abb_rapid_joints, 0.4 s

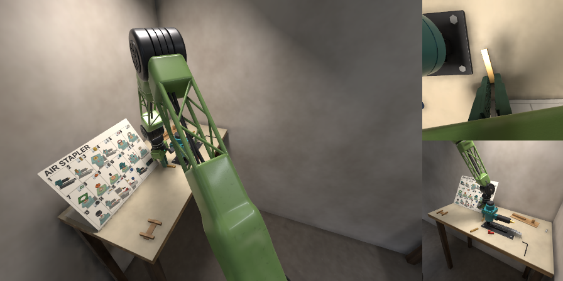R joints -9 44 106 -11 36 -39, 814 97 1, -7 -12 -99, -85 53 0, 10. Torso joints 588. Base. Head -23 35. Camera 21 160 707, 75 -32 -57, -39 -92 0
MoveAbsJ [-9.3,43.8,106.2,-10.8,35.8,-39.4], vmax, fine, tool0;
g_MoveTo 9.9;
Set_torso [588.5];
Set_base [0.0,0.0,0.0];
Set_head [-23.1,35.0];

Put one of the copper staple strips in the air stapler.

MoveAbsJ [-9.3,43.0,106.0,-10.5,36.8,-39.8], vmax, fine, tool0;
g_MoveTo 0.3;
Set_base [-0.1,0.1,0.0];
